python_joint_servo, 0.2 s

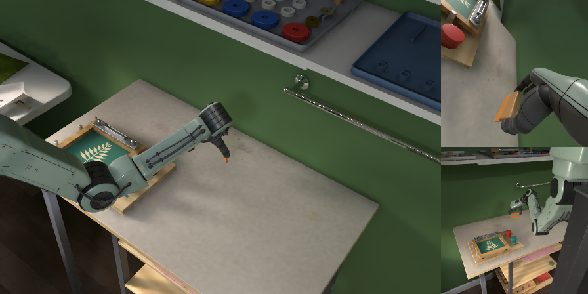R joints 9 31 80 34 -84 -86, 754 4 117, 39 -12 -91, 29 96 0, 49, tips 20 11 149, 20 104 150, 8 54 76, -14 51 67. Torso joints 780. Base. Camera 19 -813 1148, 48 54 -69, 77 -63 5
arm.servo_j([0.161, 0.540, 1.403, 0.592, -1.460, -1.500])
arm.gripper.move(0.049)
arm.move_thumb(0.020, 0.011, 0.149)
arm.move_index(0.020, 0.104, 0.150)
arm.move_middle(0.008, 0.054, 0.076)
arm.move_ring(-0.014, 0.051, 0.067)
torso.move(0.780)
base.move(0.000, 0.000, 0.000)

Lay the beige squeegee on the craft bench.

arm.servo_j([0.200, 0.493, 1.403, 0.554, -1.314, -1.518])
arm.gripper.move(0.034)
arm.move_thumb(0.020, 0.024, 0.149)
arm.move_index(0.021, 0.090, 0.150)
arm.move_ring(-0.013, 0.051, 0.067)
